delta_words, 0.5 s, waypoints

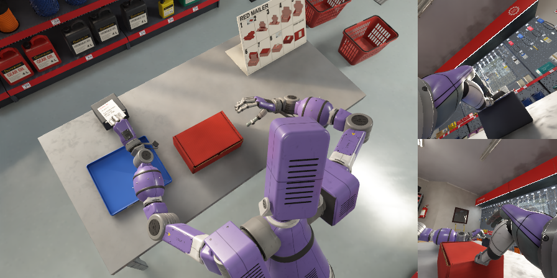R 213 1089 632, -79 43 -44, -56 -79 24, 78, tips 15 0 124, 21 93 125, 4 93 125, -12 94 122. L -326 1144 638, -56 45 70, 28 89 -35, 0, tips 16 -38 124, 21 -51 126, 4 -51 125, -13 -48 122. Base. Camera 1235, 5 90 43, 100 -6 0

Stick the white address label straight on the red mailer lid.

R right 0 open 1t500500500i500500500m500500500r500500500 L up 4 near 2 tipaway 0t499490496i499506498m500501500r501502499 B500500500
